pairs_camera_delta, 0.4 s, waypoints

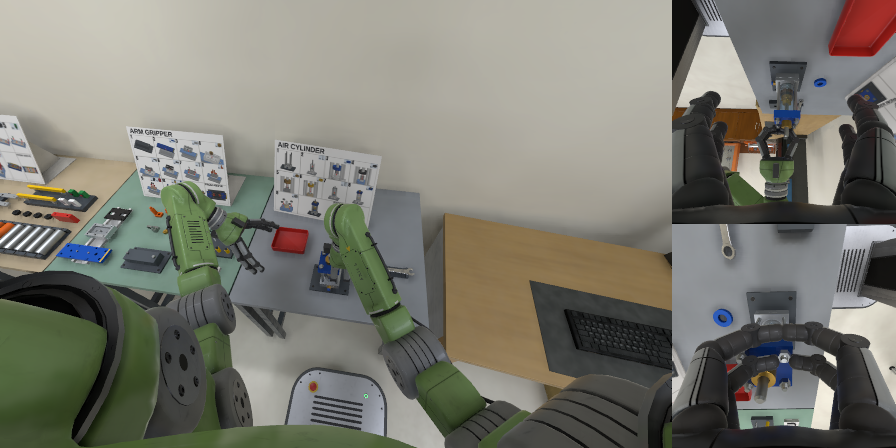R 19 141 758, 0 59 81, -14 80 -58, 0, tips 19 -6 129, 18 4 129, -18 12 131, -18 -13 131. L -217 71 745, 64 53 56, 15 -80 58, 126, tips 18 74 147, 18 -74 147, -18 -74 147, -18 74 147. Base. Camera 847, 0 -59 -81

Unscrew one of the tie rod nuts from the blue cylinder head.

R: position x=+0 y=+0 z=+0 rotation rx=+0.3 ry=+0.3 rz=+0.4 grip=+16 thumb thumb_x=+0 thumb_y=-10 thumb_z=+2 index index_x=+0 index_y=+12 index_z=+2 middle middle_x=+0 middle_y=+3 middle_z=+0 ring ring_x=+0 ring_y=-3 ring_z=+0 | L: position x=+0 y=+0 z=+0 rotation rx=+0.3 ry=+0.0 rz=+0.2 | base forward=+0 left=+0 turn_left=+0.1
